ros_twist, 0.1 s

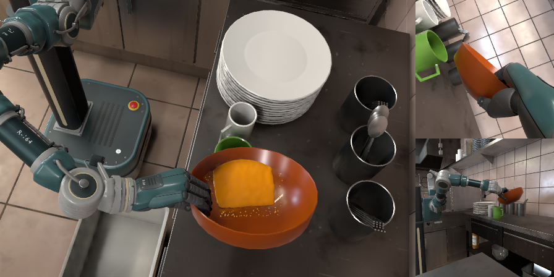R 496 -550 661, 70 -12 -71, 61 62 49, 0, tips 16 45 123, 20 57 124, 5 58 124, -12 57 121, -27 63 109. Camera 505 -822 1485, -2 45 -89, 98 20 8

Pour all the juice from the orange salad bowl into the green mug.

twist: {linear: {x: 0.000, y: 0.000, z: 0.000}, angular: {x: 0.00, y: 0.00, z: 0.00}}
gripper: {position: 0.000}
thumb: {thumb_x: 0.000, thumb_y: 0.000, thumb_z: 0.000}
index: {index_x: 0.000, index_y: 0.000, index_z: 0.000}
middle: {middle_x: 0.000, middle_y: 0.000, middle_z: 0.000}
ring: {ring_x: 0.000, ring_y: 0.000, ring_z: 0.000}
little: {little_x: 0.000, little_y: 0.000, little_z: 0.000}
